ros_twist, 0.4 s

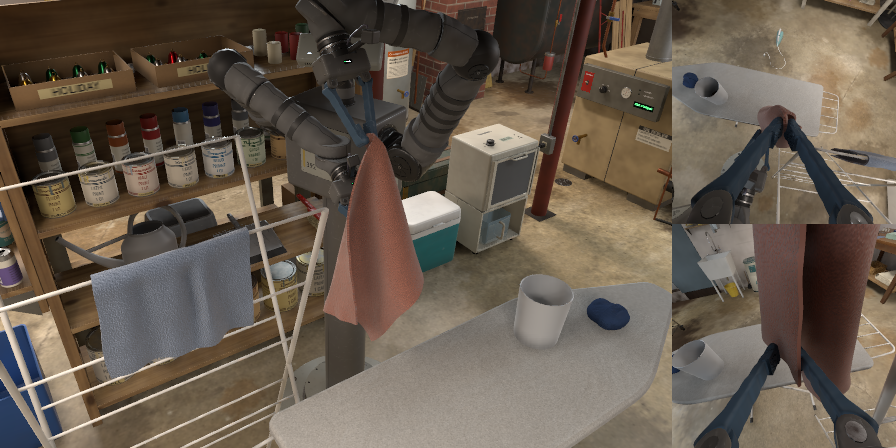R 369 368 1174, 36 80 -47, 91 -41 0, 14. L 419 357 1424, 18 54 -82, 95 -30 1, 2. Camera 1200 898 1832, -67 -52 -53, -62 79 0

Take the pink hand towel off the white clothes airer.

right_twist: {linear: {x: -0.017, y: -0.036, z: 0.004}, angular: {x: 0.00, y: 0.00, z: 0.00}}
right_gripper: {position: 0.014}
left_twist: {linear: {x: 0.000, y: 0.000, z: 0.000}, angular: {x: 0.00, y: 0.00, z: 0.00}}
left_gripper: {position: 0.000}
